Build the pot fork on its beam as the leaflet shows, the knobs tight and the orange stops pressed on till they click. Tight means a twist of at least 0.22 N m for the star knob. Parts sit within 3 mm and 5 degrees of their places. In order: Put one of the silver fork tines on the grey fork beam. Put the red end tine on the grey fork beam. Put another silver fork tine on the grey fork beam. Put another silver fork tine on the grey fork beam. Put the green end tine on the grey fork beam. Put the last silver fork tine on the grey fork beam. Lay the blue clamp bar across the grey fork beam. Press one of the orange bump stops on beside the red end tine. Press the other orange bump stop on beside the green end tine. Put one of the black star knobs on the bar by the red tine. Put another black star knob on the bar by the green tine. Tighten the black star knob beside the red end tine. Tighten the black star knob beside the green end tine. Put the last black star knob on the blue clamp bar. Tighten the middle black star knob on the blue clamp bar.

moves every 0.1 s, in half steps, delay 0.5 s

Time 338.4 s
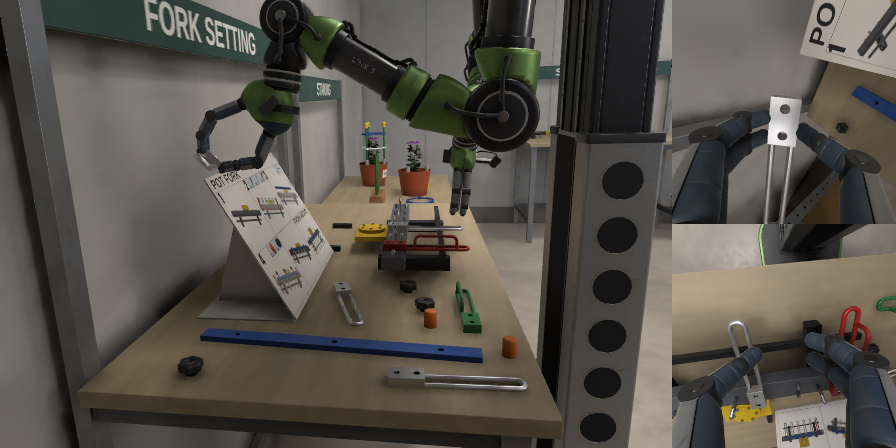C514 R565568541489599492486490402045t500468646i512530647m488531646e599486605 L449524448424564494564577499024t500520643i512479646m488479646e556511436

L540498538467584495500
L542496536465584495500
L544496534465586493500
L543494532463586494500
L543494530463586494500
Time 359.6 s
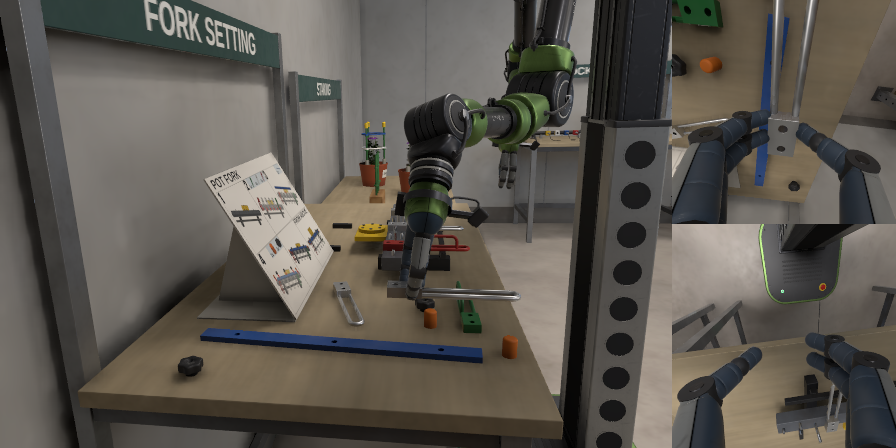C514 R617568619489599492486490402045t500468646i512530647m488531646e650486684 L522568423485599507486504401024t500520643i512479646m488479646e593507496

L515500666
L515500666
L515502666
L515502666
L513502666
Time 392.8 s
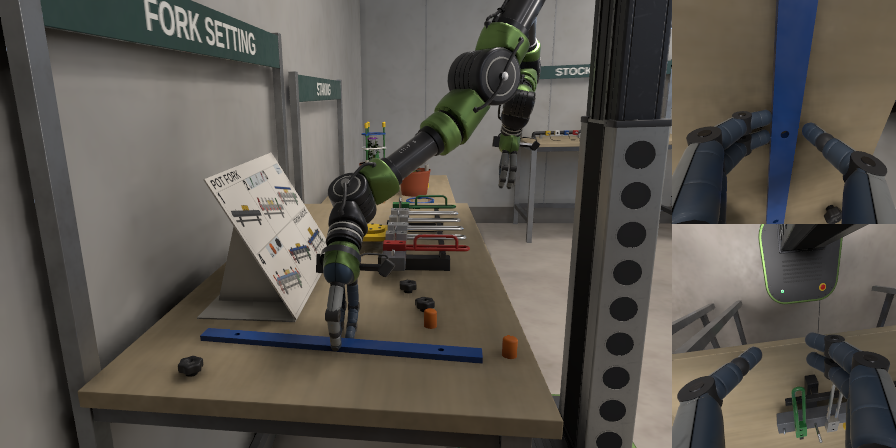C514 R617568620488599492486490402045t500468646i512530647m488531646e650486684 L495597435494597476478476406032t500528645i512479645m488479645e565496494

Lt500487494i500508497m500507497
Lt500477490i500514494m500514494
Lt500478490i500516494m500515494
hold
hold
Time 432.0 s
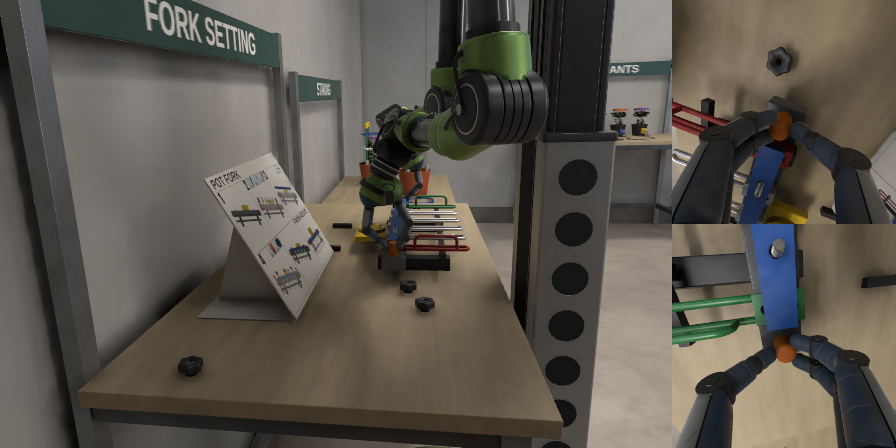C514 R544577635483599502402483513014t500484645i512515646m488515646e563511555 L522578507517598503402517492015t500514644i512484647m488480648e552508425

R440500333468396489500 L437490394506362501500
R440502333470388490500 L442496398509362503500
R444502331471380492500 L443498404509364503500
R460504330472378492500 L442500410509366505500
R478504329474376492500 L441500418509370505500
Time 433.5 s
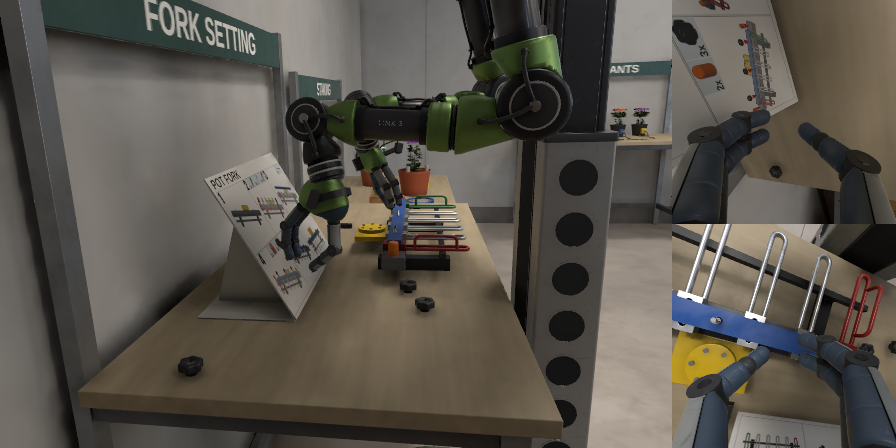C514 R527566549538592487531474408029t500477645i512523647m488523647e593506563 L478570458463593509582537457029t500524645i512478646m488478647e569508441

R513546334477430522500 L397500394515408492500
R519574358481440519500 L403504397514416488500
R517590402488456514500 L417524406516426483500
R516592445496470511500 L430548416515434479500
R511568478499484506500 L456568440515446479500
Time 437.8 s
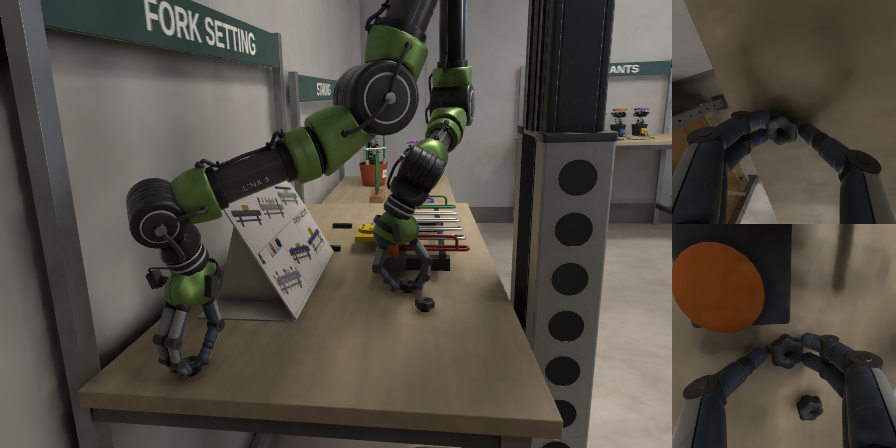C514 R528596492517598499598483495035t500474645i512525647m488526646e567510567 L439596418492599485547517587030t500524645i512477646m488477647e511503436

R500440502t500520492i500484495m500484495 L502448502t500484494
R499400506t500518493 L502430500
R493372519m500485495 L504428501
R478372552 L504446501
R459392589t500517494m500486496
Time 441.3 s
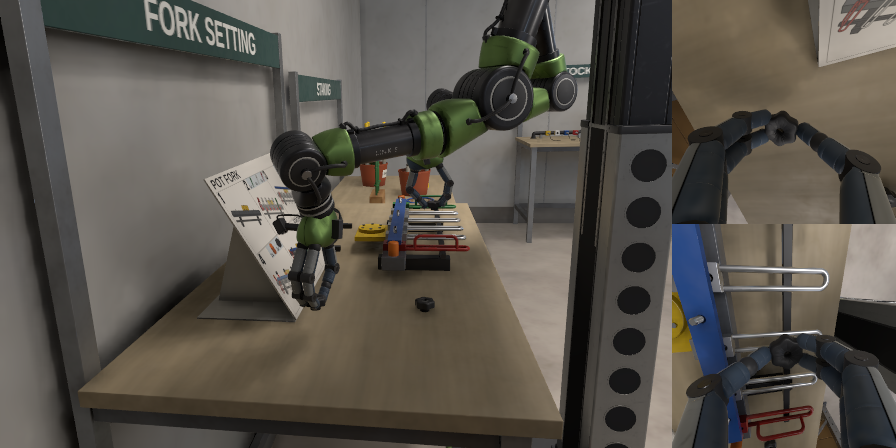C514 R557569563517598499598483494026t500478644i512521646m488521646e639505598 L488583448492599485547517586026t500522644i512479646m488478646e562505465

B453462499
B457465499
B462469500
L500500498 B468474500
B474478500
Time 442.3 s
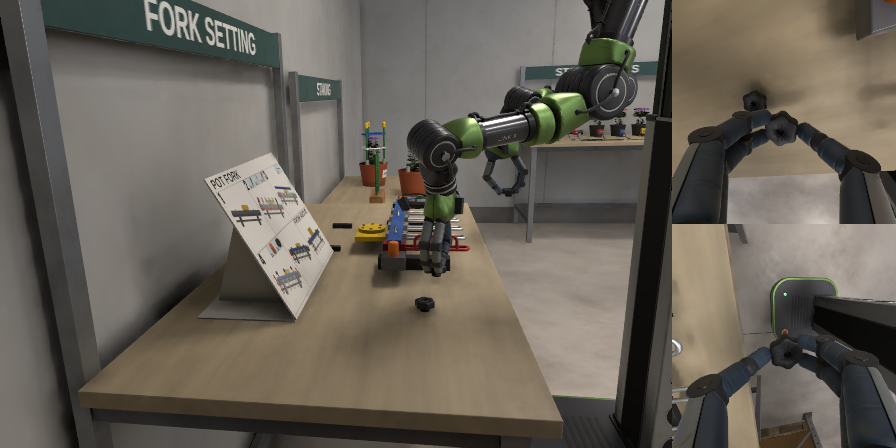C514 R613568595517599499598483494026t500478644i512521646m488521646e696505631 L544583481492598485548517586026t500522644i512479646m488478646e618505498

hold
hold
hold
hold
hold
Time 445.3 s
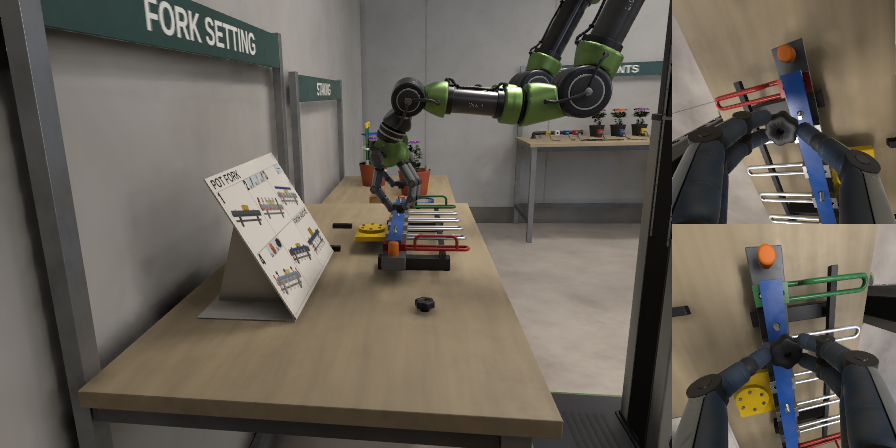C514 R538563611518598497597482485026t500478644i512521646m488521646e633502617 L528562529517598490413520546026t500522645i512479646m488478646e621504515

hold
hold
hold
L504498499
hold
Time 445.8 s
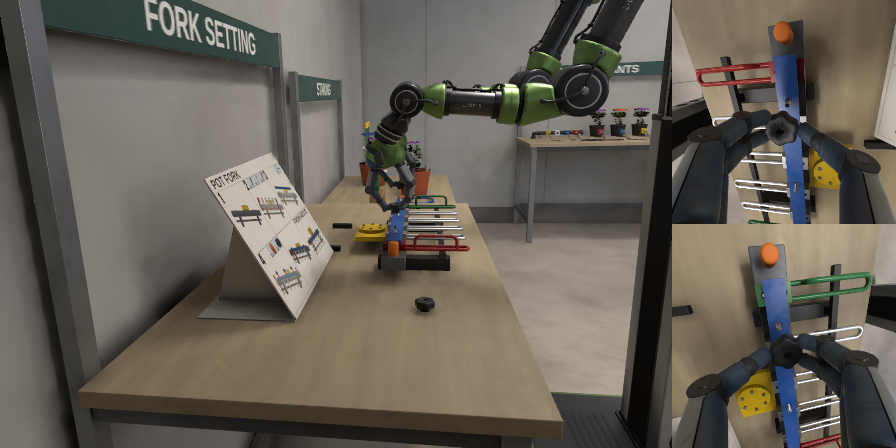C514 R538563611517598497597483485026t500478644i512521646m488521646e632502617 L527563533516599495407517534026t500522645i512479646m488478646e620504517

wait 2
R503504504 L501504496
R503512508 L501512494
R504522512 L500522488
R505530515 L500528486
R506532513 L498530488
R504530512 L500528490
R505526505 L501524496
R503520504 L502520498
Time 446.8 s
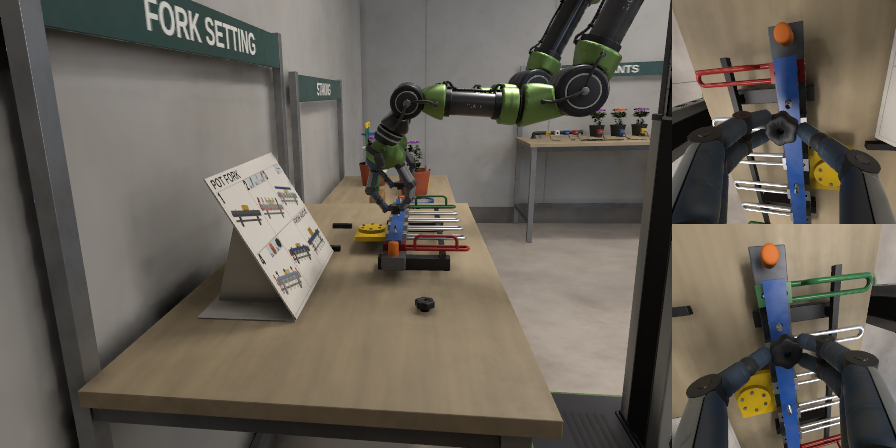C514 R538564611517599497597483485026t500478644i512521646m488521646e632502617 L527564532516599495407517534026t500522645i512479646m488478646e620504517

L502512500
R502506500
hold
hold
hold
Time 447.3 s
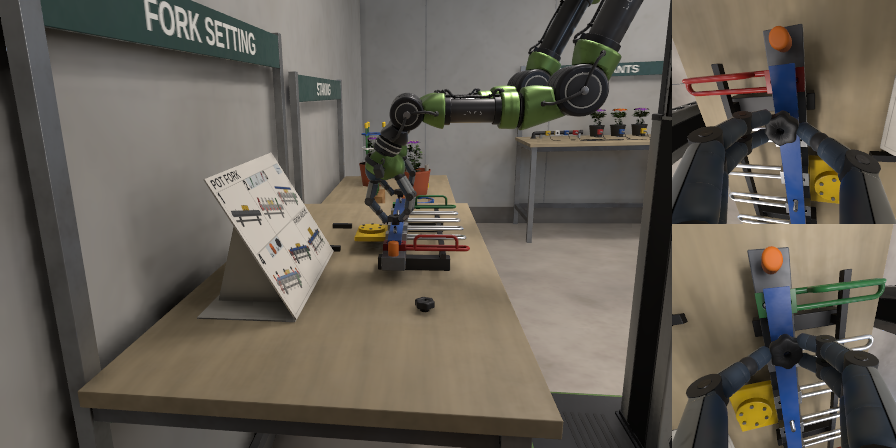C514 R538570614517598497597483485026t500478644i512521646m488521646e632502618 L526570530516598494408517534026t500522645i512479646m488478646e619504516

hold
hold
R504502499 L504500501
R504506499 L504504501t500488496i500509498
R502508500 L504508499
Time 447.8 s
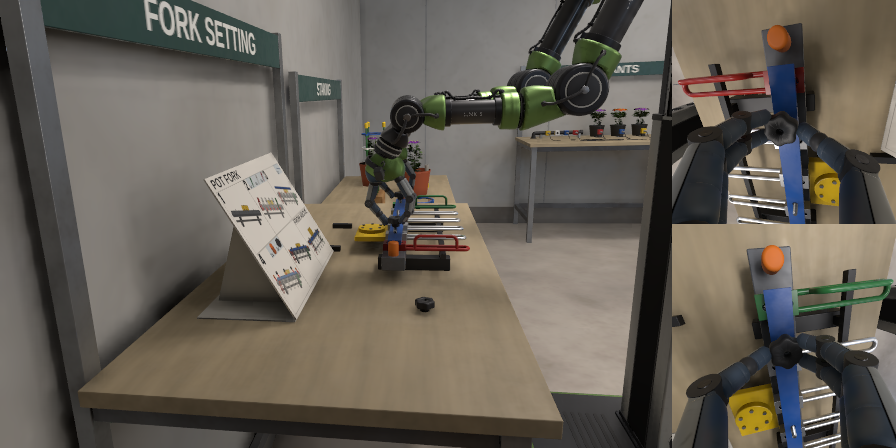C514 R539572614517599497597483485026t500478644i512521646m488521646e632501618 L526571530516599495407517534026t500522645i512479646m488478646e619503516

R502508500500504500500 L502508500498504500500
R502506500500526500500 L504506501498526500500t500488496
R504502501500554500500t500514495 L504502501500554500500m500510497
R504502501500588500500 L507500503500588500500
R505502503500614500500 L509500503500612498500
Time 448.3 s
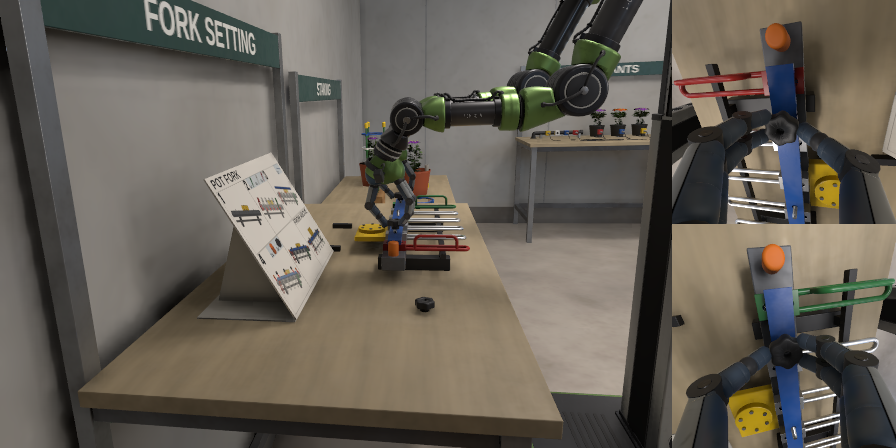C514 R538573614517599497597483485026t500478644i512521646m488521646e632502618 L526572530516599495407517534026t500522645i512479646m488478646e619504516

R507502503500634500500 L511500502500632498500
R509502503500644500500 L511500502500644498500
R508502501502650500500 L512500500502652500500
R508502501502652500500 L512500498502654500500
R508502499502654500500 L512500496502654498500
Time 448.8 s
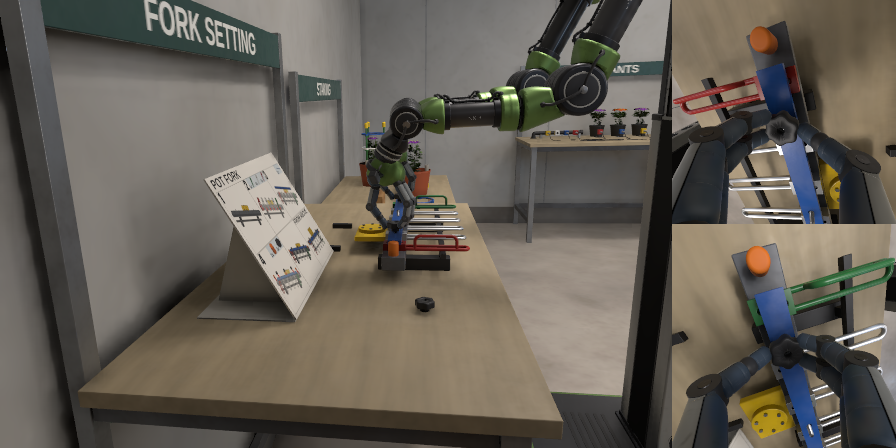C514 R539573614516598493591483463026t500479644i512522646m488522646e631501617 L526573530514599490418517554027t500523645i512479646m488479646e618503516

R508502497502654498500 L511500494500654498500
R508502497502654498500 L511500492499652496500
R507502495500654498500 L509500492499652496500
R507502495500654498500 L509500490499652496500
R505502493500654498500t500516495i500486495m500488496 L506500489500654498500
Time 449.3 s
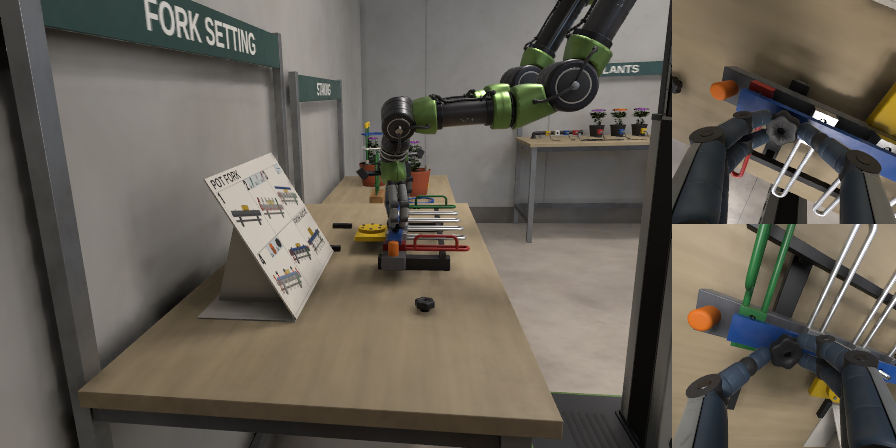C514 R539573615503598482522482404026t500478644i512521646m488521646e626498616 L527573531499598482497518598027t500523645i512479646m488479646e613501515

R503500493500654498500 L504500489498654498500
R503500491500654498500 L502500488498652498500
R501500492498652498500 L500500488498652498500
R501500492498652500500 L498498488498652498500
R499500492498654500500 L496498490496654501500
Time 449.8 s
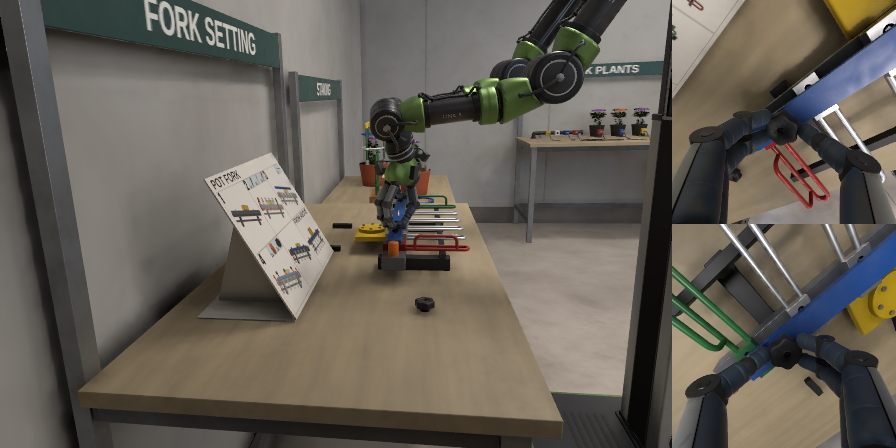C514 R540573614486598488427482434026t500478644i512521646m488521646e619493616 L528573530484598491584518551027t500522645i512479646m488479646e606497517

R497500492498654500500 L497498492496654501500
R497500494498654500500 L495498493496654501500
R495500495498654500500 L495498495498652500500
R495500497498654502500 L493498497498652502500
R495500497498654502500 L494498499498652502500
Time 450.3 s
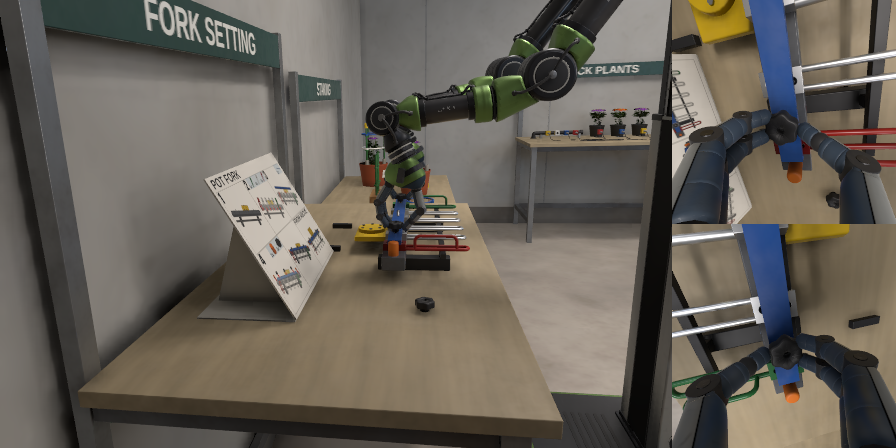C514 R540573614483598506406482531026t500478644i512521646m488521646e617492618 L528574529484598510586518452027t500522645i512479646m488479646e605496519

R496500499498654502500 L496498501498652502500
R496500501498654502500 L496498503498650502500
R496500503500648502500 L499498504498646502500
R496500503500640502500 L499498504501640504500
R498500502500622502500 L501498504501622504500
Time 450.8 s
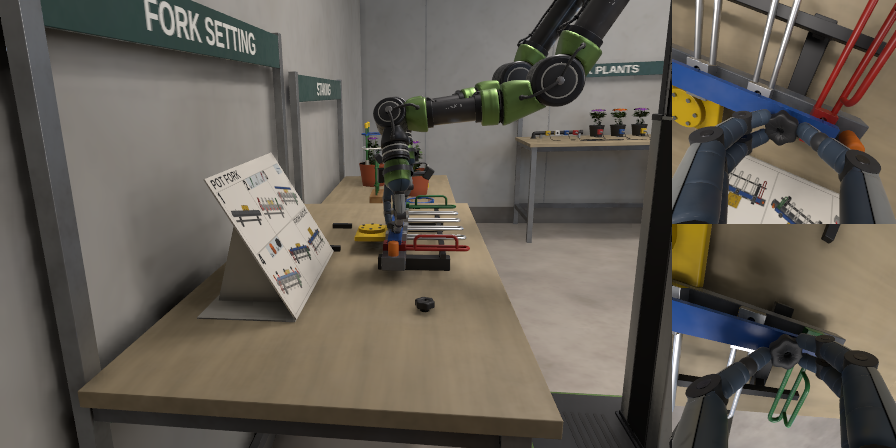C514 R540574613497598518481482596026t500478644i512521646m488521646e622496620 L527574529501598518500518402027t500522645i512478646m488478646e610499520

R498500502501600504500 L501498504500600502500
R500500500500566502500 L502498502500566502500t500489497
R500500500500536502500
hold
L502498500
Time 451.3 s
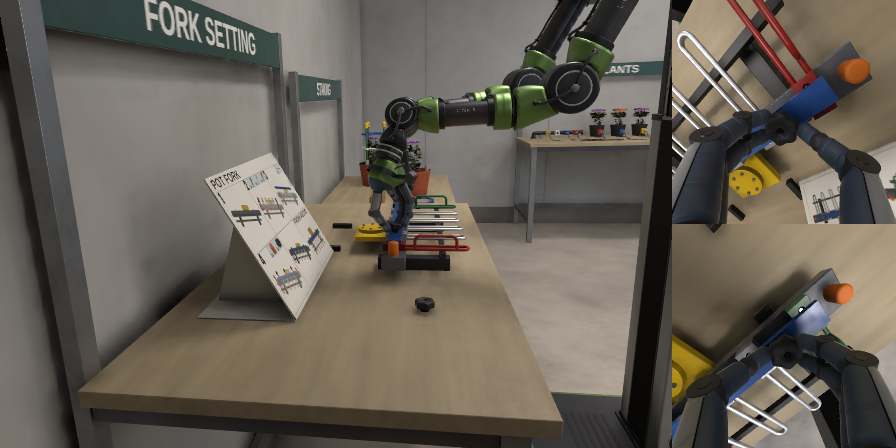C514 R539574613514598512573482565026t500478644i512521646m488521646e630500620 L526574529516598509415518450027t500522645i512478646m488478646e617502518

hold
hold
R502498498t500508498i500492498m500493498 Lt500495499i500504499m500505499
R502496498502494500500t500499500i500499500m500499500 L502496500500496500500t500501500i500501500m500501500
R504494497502472500500t500498500i500501500m500501500 L502492498500474500500t500502500i500498500m500498500
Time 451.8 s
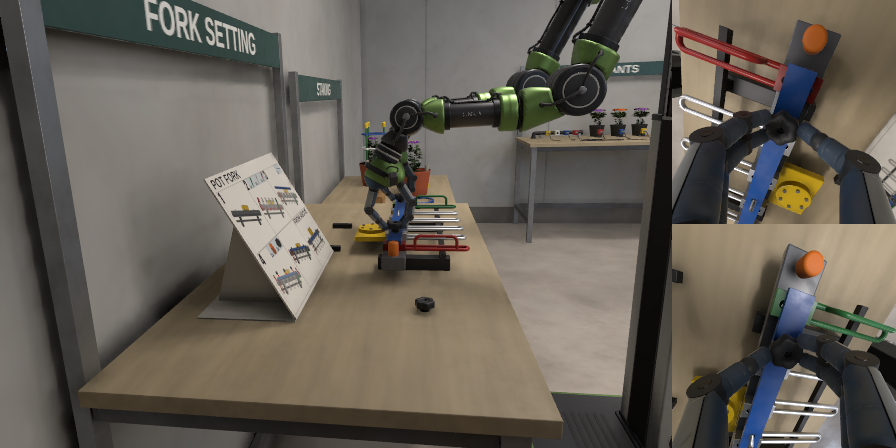C514 R538574614516599504595483526025t500479644i512522646m488522646e632501619 L526574530517599501402517493027t500522645i512479646m488478646e619503517

R504492497500444500500t500497500i500502500m500503500 L504490497500446498500t500503500i500497500m500497500
R505490495500408500500t500497500i500503500m500504500 L503490495500410498500t500503500i500496500m500496500
R506490497500382500500t500494501i500507500m500507500 L505492493500382500500t500506500i500493500m500493500
R505492495500360500500t500494501 L507494493500362500500t500506500i500493500
R506494497498350500500t500494501 L507496493498350500500
R506496497498344498500 L505496495498344500500
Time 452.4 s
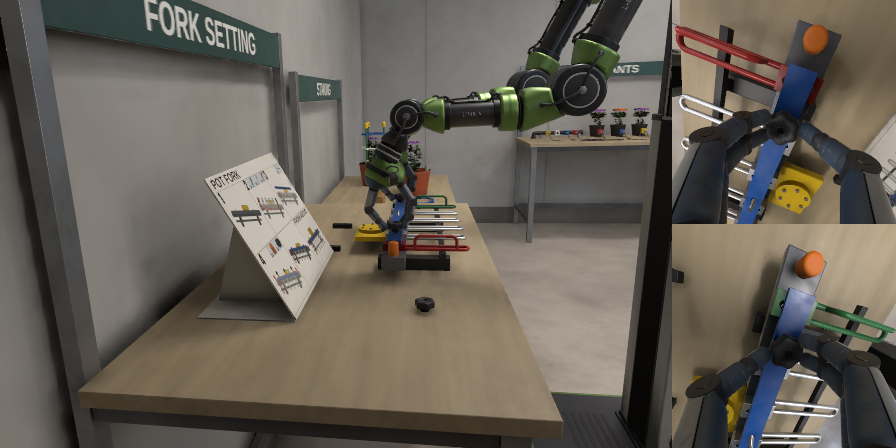C514 R539573613516599505594483528029t500477644i512523647m488523646e632501619 L526573530517599502402517490030t500524645i512478647m488477647e619503517

R506498499498342498500 L506498497498342500500
R508498499498340498500m500501500 L508498499498342500500
R508498501498340498500 L508498499498342498500
R508498501498340498500 L508498501498342498500
R509498503500342498500 L508496501500342498500
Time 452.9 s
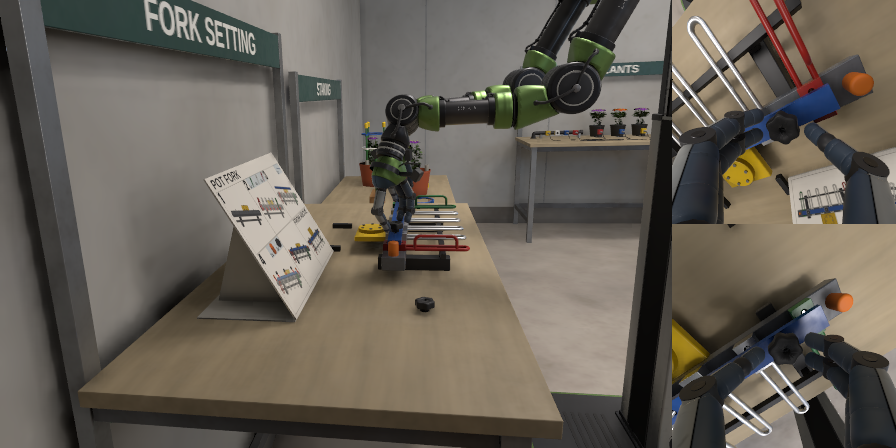C514 R539572613508598516546482587042t500470645i512530647m488530646e629500620 L527572529512598515438519424044t500531645i512470647m488470647e616502519

R507498503500342498500 L509498503500342498500
R507498505500342498500 L507498503500342498500
R505496505500342498500 L505498505500342498500
R505496505500342498500 L505498505502342498500
R503498506502340498500 L503496506502342498500
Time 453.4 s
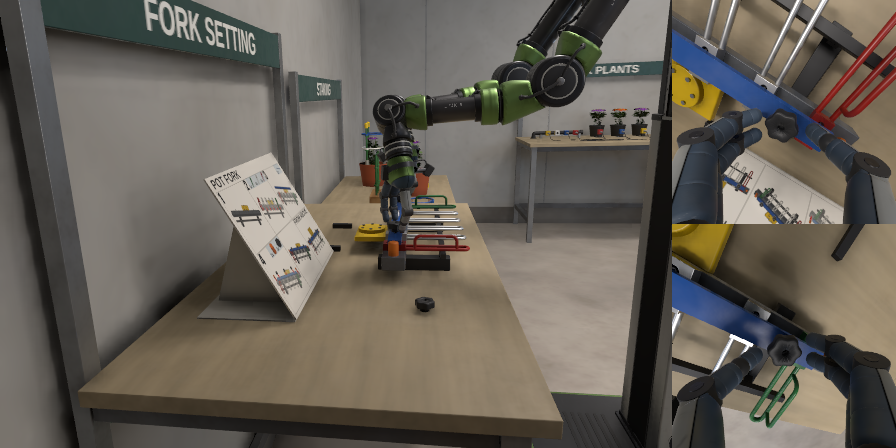C514 R540572613489598515443482580045t500469645i512531647m488531646e621495620 L528572529492598517539518410045t500532645i512469647m488469647e609498520

R503498506502340500500 L503498506502342498500
R501498504502340500500 L501498506502342500500
R501498504502340500500 L501498506502340500500
R499498504502340500500 L499498504502340500500
R498500502502342500500 L498498502502342500500
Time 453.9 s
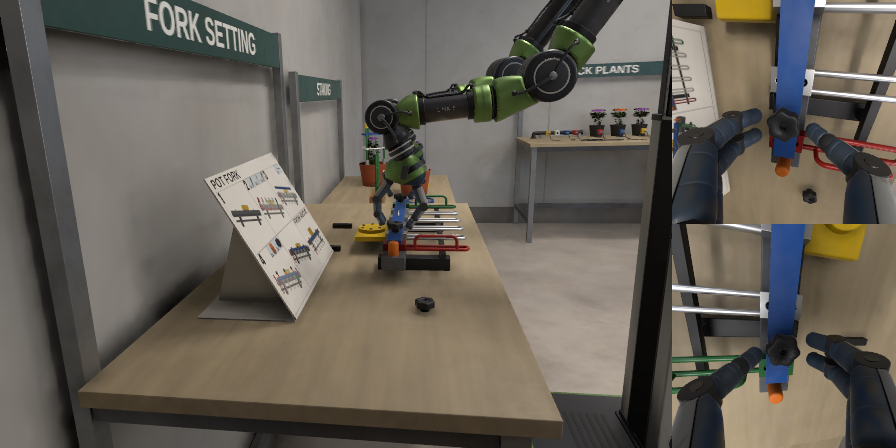C514 R540572614482598497403482486045t500469645i512531647m488531646e617492618 L528572530482598501598518494045t500532645i512469647m488469647e605496519

R496500503502346502500 L496500503502346500500
R496504501502354502500 L498504502502354502500
R498504500502372502500 L498504502502372502500
R498504500502394502500 L500504500500396502500
R500502500500432502500 L500500500500432502500
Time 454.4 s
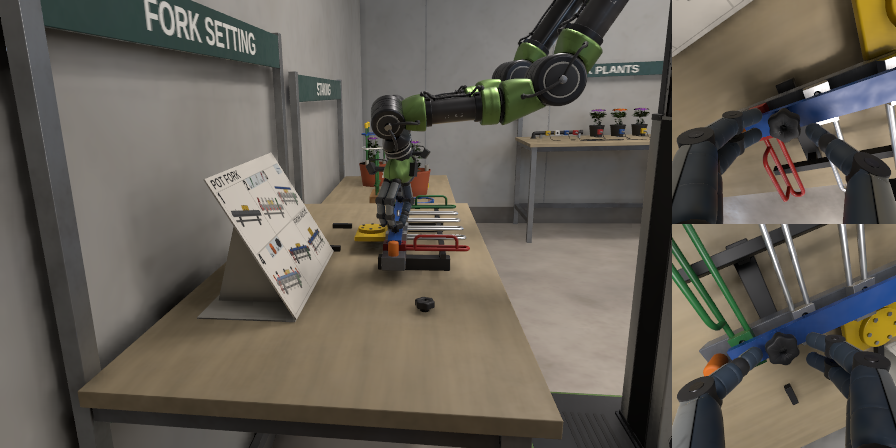C514 R539572614495598482469482407045t500469645i512531647m488531646e622496616 L527572530491598484550518585045t500532645i512469647m488469647e609498516

R500500502500464502500 L502500502500464502500
hold
hold
L502500500
hold
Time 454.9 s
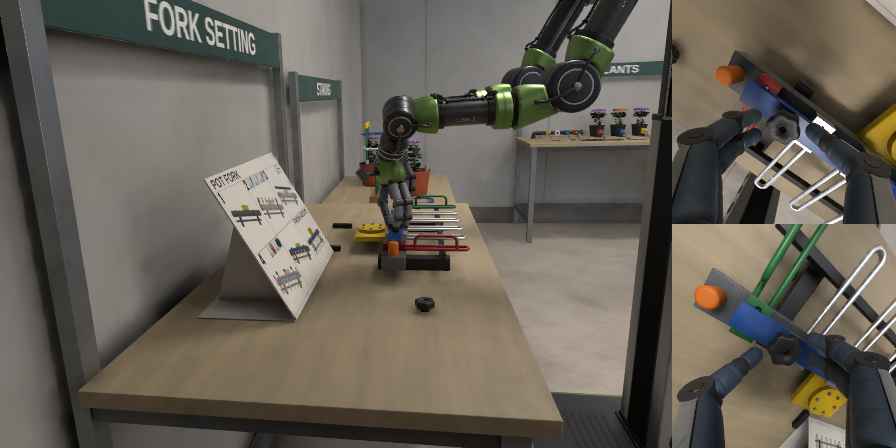C514 R539573614511598486559482421045t500469645i512531647m488531646e628499616 L527573530508598484459518589045t500532645i512469647m488469647e615502515

hold
L502498500
R504498497
hold
hold
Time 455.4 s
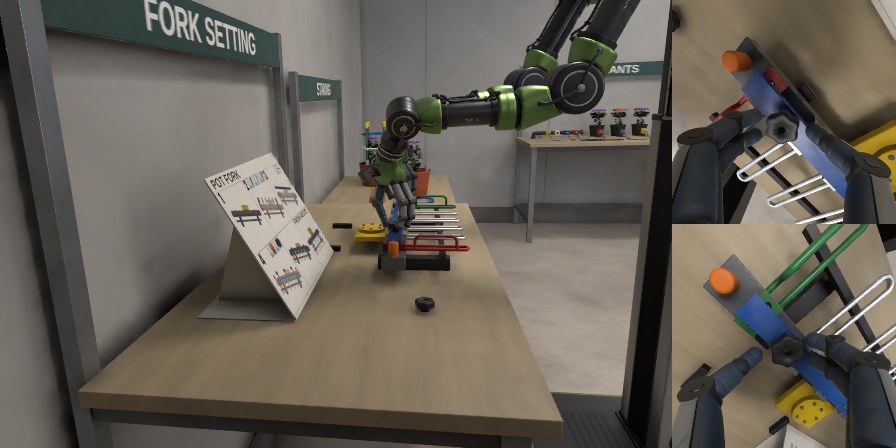C514 R538573614513599489571483432045t500469645i512531647m488531646e629500616 L527573530510599486445517582045t500532645i512469647m488469647e617502515

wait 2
Rt500508500i500491500m500492500 Lt500492500i500508500m500509500
Rt500502500i500498500m500499500 Lt500497500i500502500m500503500
Rt500510498i500492498m500492499 Lt500489497i500509498m500509498
Rt500504500i500495500m500496500 Lt500496500i500505500m500505500
Lm500505500
Rt500497501i500497501m500497501 Lt500503501i500503501m500503501
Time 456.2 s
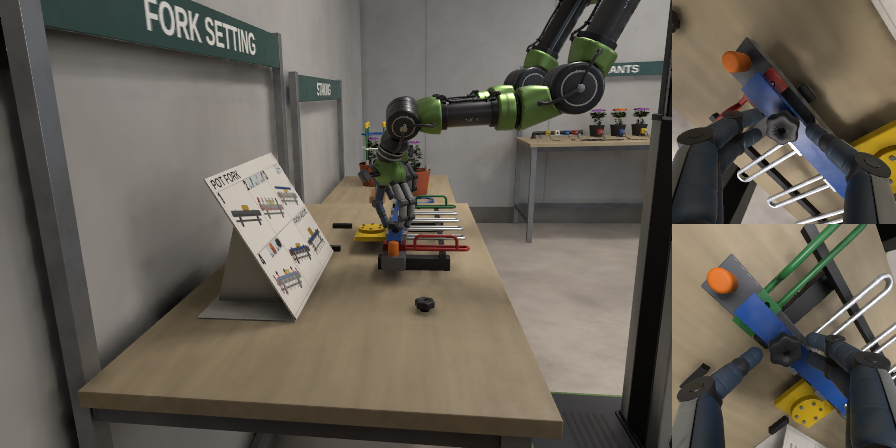C514 R539573614513599489571483432045t500469645i512531647m488531646e629500616 L527573530509599486445517582045t500532645i512469647m488469647e617502515

Rt500500501i500499500m500499500 Lt500497499i500502499m500503499
Rt500510497i500492497m500493498 Lt500487496i500509497m500510497
Rt500518493i500487495m500488496 Lt500478492i500515495m500516494
Rt500512496i500492497m500494498 Lt500477491i500516495m500517494
R504498501500514500500i500491498m500494499 L504498499500514500500i500516495m500518494
R504496501500540500500t500511497i500489497m500493498 L506498499500540500500t500485495i500512497m500514496
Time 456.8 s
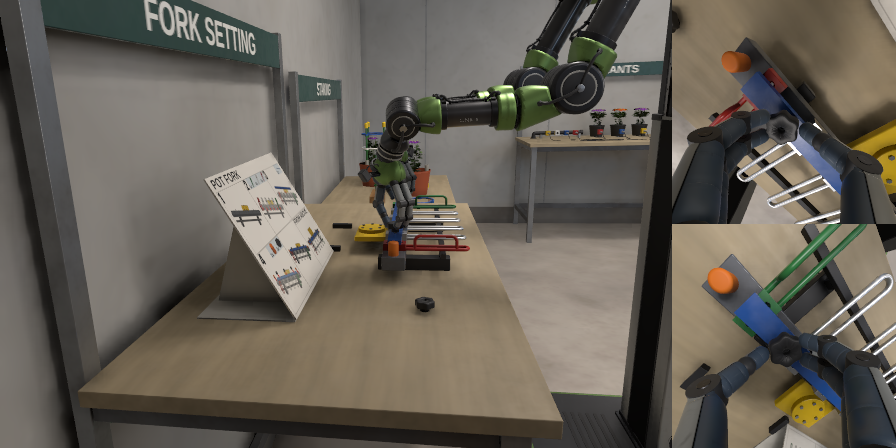C514 R539573614513599489571483432030t500476645i512523647m488523646e629500616 L527573530509599486445517582030t500525645i512477647m488478647e617502515

R507498503500574500500t500513496i500488497m500491498 L506498499500574500500t500487496i500510497m500512496
R509498503500606500500t500514495i500488496m500491497 L508498501500606500500t500485496i500511497m500512496
R509498503500630500500t500513496i500489497m500493498 L508498499500630500500t500483494i500512496m500513495
R511498502500644500500m500493498 L510498498500646500500t500482493i500513495m500514495
R510498500502654500500t500515495i500488496m500491497 L510498496500654498500t500482494i500512496
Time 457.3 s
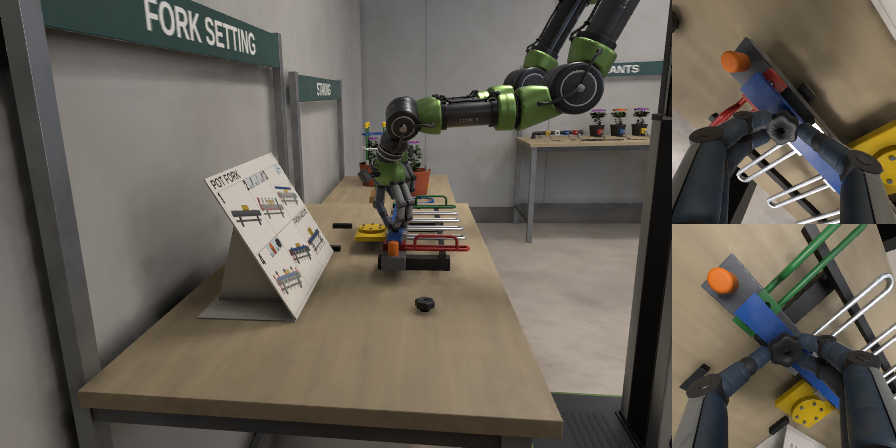C514 R539573614513599488570483431026t500478644i512522646m488521646e629500616 L527573530509599486446517582026t500522644i512479646m488479646e617502515

R512498498502658500500t500517494i500487496m500490497 L510498496500658498500
R512498496502658498500i500486495m500489496 L509498494500658498500
R509498494500658498500 L509498492500658498500
R509498492500658498500 L507498491500658498500
R507498491500660498500 L505498491500660498500
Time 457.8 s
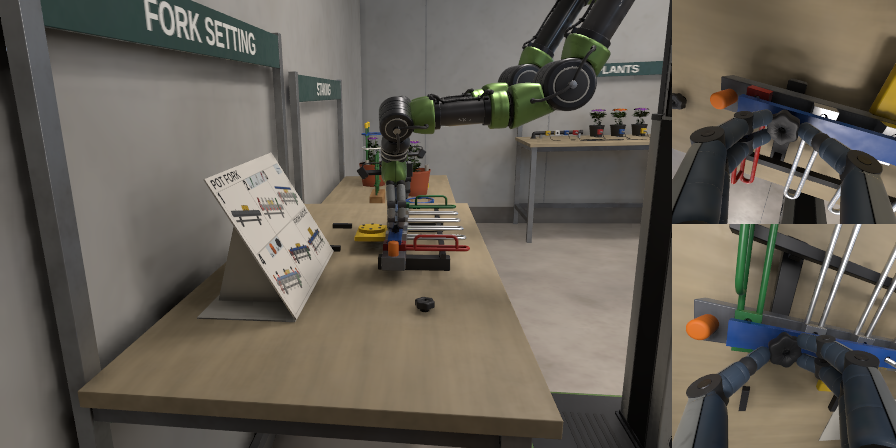C514 R539573615501598482509482402026t500477645i512522646m488520646e625498616 L527573530497598482511518598026t500523644i512480646m488480646e612500515

R507498491498660498500 L503498491498660498500
R504498489498660498500 L503498491498660498500
R502498489498658500500 L500498490498660498500
R500498490498658500500 L499498492498658498500
R498498490498660500500 L499498492498658500500t500484495m500513496
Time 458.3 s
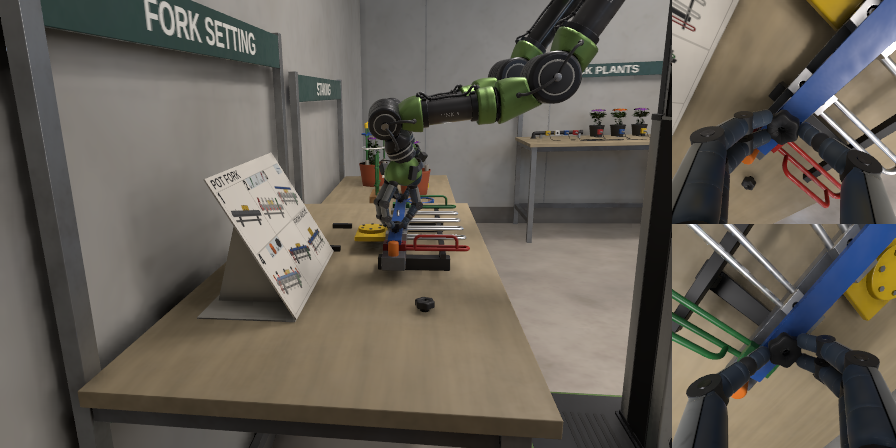C514 R540573615485598491417482447025t500478644i512521646m488519645e618493616 L528573530482598494592519535026t500523644i512480646m488480646e606497517

R496498490498660500500 L497498492498658500500
R495498493498660500500 L497498494498660500500
R493498495498660502500 L495498497498660502500
R493498497498660502500 L496498499498658502500t500485495
R494498499498660502500 L496498501498658502500i500512496
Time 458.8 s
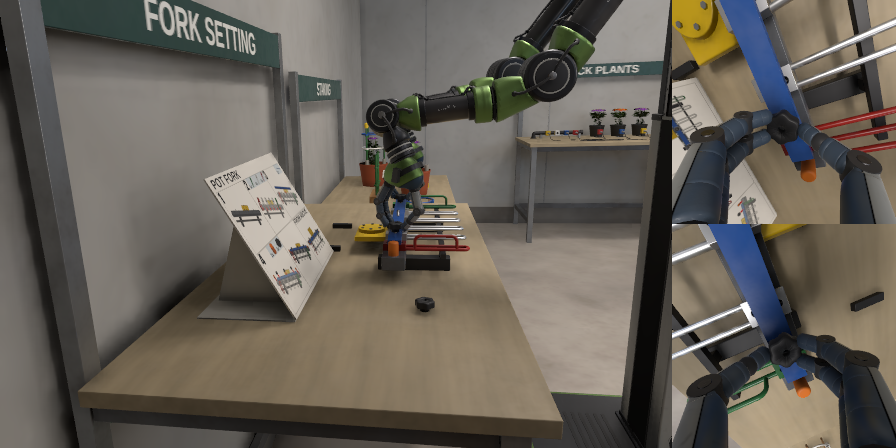C514 R540573614485598510415482550025t500478644i512521646m488520645e618493619 L528573529487598513573518434026t500523644i512480646m488480646e606496520

R494498501500656502500 L496498501498656502500
R494498501500652502500 L498498502500652502500
R494498503501638504500 L498498502500638502500
R496498503501618504500 L500498502500618502500
R498498502501588504500 L500498502500586502500
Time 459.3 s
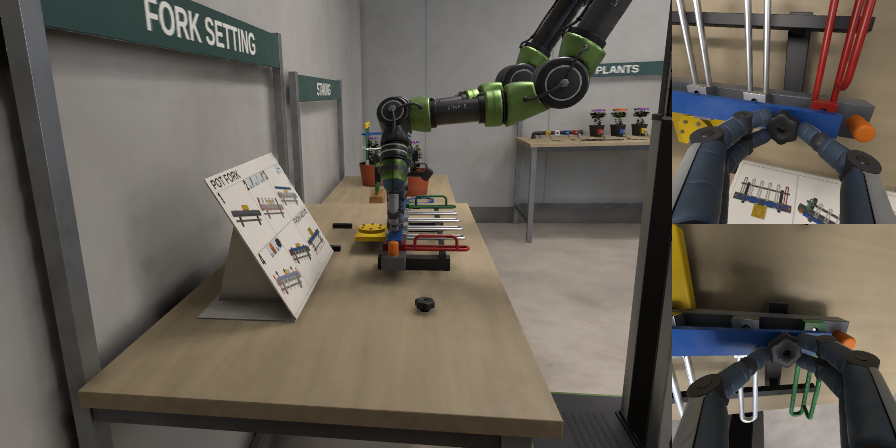C514 R540573613502598518507482598025t500478644i512522646m488520645e625498620 L527573529505598518474519405026t500522644i512479646m488479646e613500520

R498498502500552502500 L502498500500550502500
Rt500514495i500488496m500491497 Lt500486495
Rt500515495i500486496m500490497
Rt500516494m500488496 L502498498502502500500
Ri500485495
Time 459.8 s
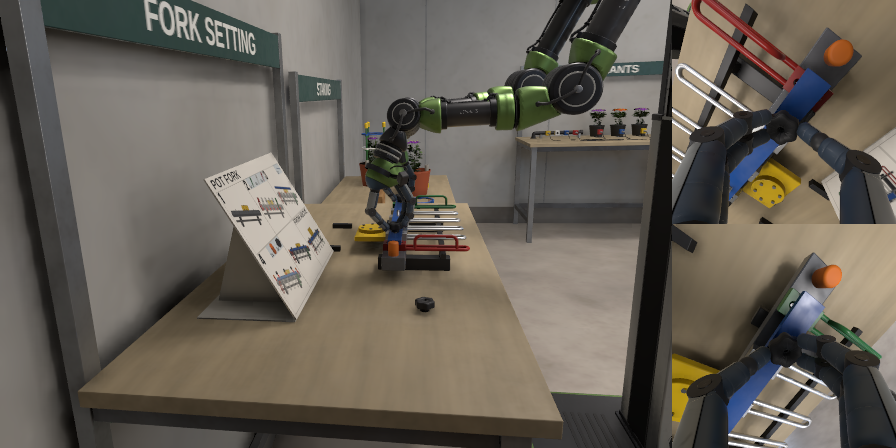C514 R539574613516598508587482546025t500478644i512522646m488520645e631501619 L526573529517598505406518472026t500522644i512479646m488479647e618503518

hold
hold
R502496500t500512496i500488497m500491497 Lt500490497i500509497m500510497
R502494500500494500500t500504499i500496499m500497499 L502496498500494500500t500496499i500503499m500503499
R502492500500472500500t500499500i500501500m500501500 L502492498500472500500t500501500i500499500m500499500
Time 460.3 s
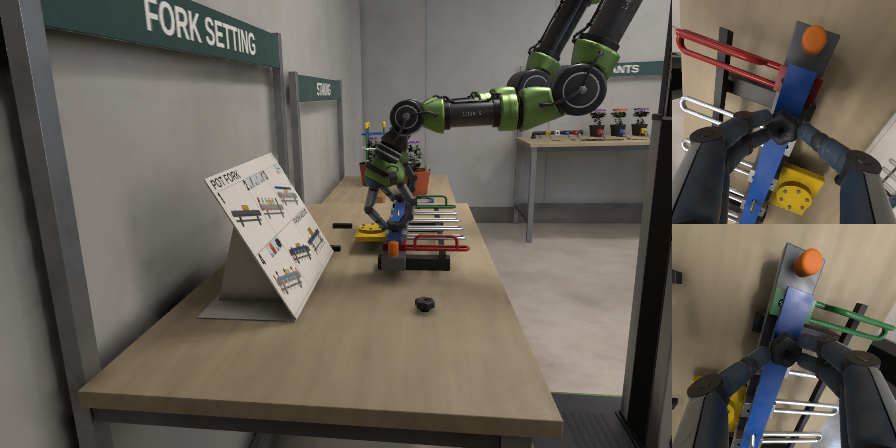C514 R539574613516599504595483525025t500479644i512522646m488520645e632501619 L526573530517599501402517493026t500522644i512479646m488479647e619503517

R504490499500444500500t500498500i500502500m500502500 L503490495502444500500t500502500i500498500m500498500
R504490497500408500500t500497500i500503500m500503500 L505490495502408498500t500504500i500497500m500498500
R506492497500382500500t500496500i500504500m500504500 L505492495502380498500t500505500i500496500m500497500
R507496495500362498500t500493500i500506500m500508500 L508496497500360498500t500506500i500493500m500493499
R507500495500350500500t500494501 L506500497498350500500t500505500i500494500
R508500497498344500500t500495501m500505501 L506500497498344500500t500504501i500495500
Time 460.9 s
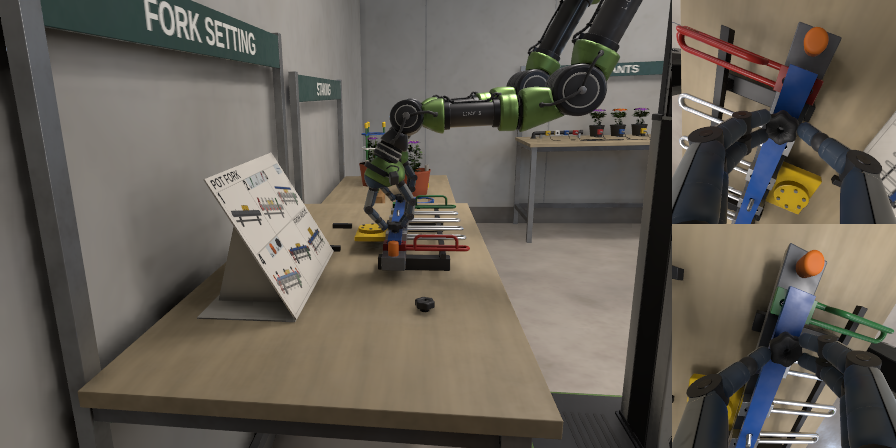C514 R539573613516599505594483531028t500477645i512524646m488522646e632502619 L526573529517599502402517487029t500523645i512478646m488477647e619503517

R508500497498342500500 L506498497498342500500m500498500
R508498499498342498500t500498500 L510498496498342500500
R508498499498344498500 L510496498498342498500
R508496501498344498500 L510498500498342498500
R509496503500344498500 L509498503500342498500
